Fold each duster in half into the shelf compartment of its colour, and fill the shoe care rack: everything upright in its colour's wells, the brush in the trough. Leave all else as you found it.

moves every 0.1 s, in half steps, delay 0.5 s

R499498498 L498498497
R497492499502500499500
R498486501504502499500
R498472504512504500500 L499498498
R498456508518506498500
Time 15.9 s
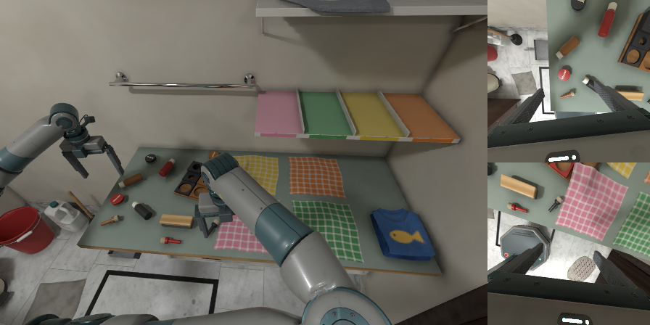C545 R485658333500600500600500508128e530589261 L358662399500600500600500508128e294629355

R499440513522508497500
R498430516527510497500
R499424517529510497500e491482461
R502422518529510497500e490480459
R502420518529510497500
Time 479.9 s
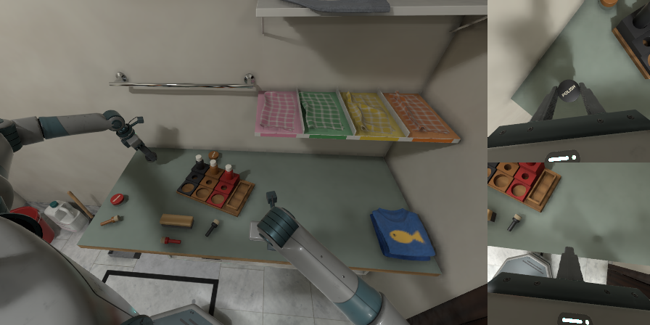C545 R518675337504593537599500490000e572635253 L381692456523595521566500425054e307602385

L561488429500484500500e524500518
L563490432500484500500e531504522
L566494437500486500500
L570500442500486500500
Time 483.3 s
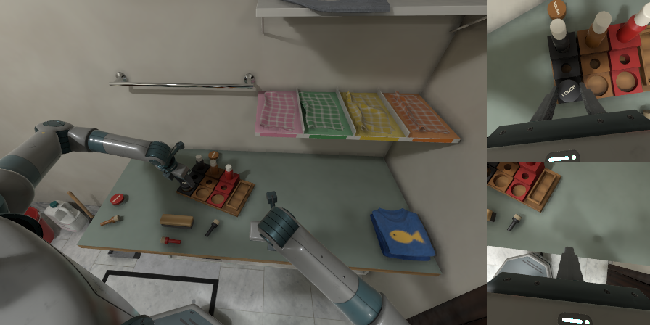C545 R518675337503593537599500490000e572635253 L430697416513595528590500457054e339615399

L497506499
L500506500
L500508500
L501508497
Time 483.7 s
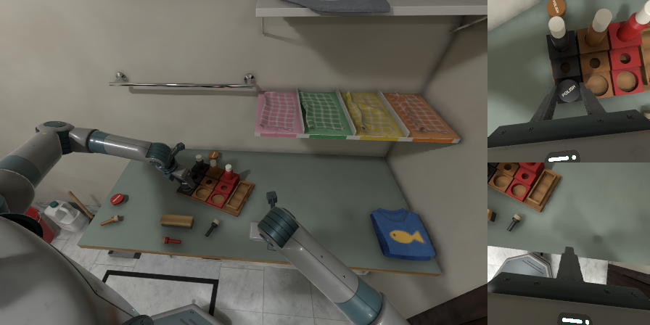C545 R518675337503593537599500490000e572635253 L431698415513595528590500457054e339615399

hold
hold
hold
L499498498500500500515
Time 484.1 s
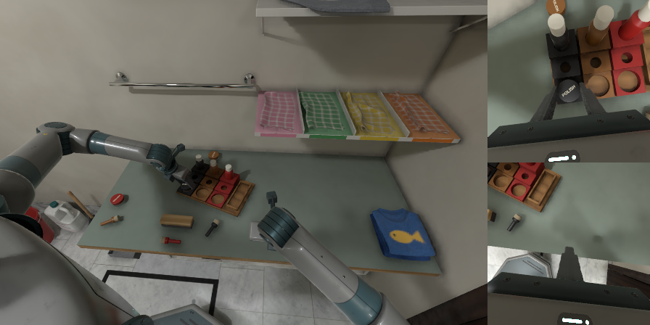C545 R518675337503593537599500490000e572635253 L431700416513595528590500457054e339616399

L499498498500500500512
hold
hold
hold
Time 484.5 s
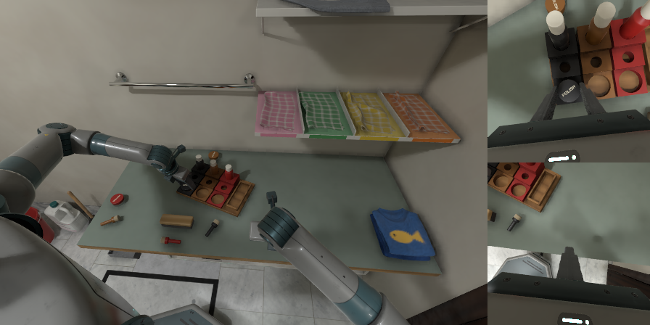C545 R518675337503593537599500490000e572635253 L431701415513595528590500457054e339617399

hold
L499486498
L499474498
L500454500
L503438501500500500505
L505422508502500499500e501462509
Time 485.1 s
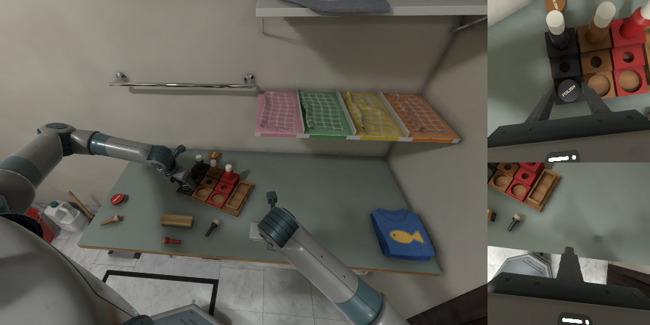C545 R518675337503593537599500490000e572635253 L431701415513595528590500457066e339617399

L510414519503500498500e505454511
L515412533506500498500
L521414543508500497504
L525424553508500497500
